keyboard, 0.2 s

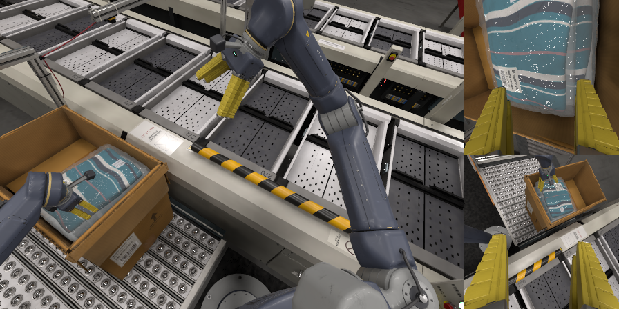R -30 363 448, -56 81 -16, -45 -14 88, 110. L -506 735 302, -25 93 26, 79 35 -50, 110. Camera 1004, 5 81 59, 100 -7 0

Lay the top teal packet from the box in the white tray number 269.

L> d1 f3 s23
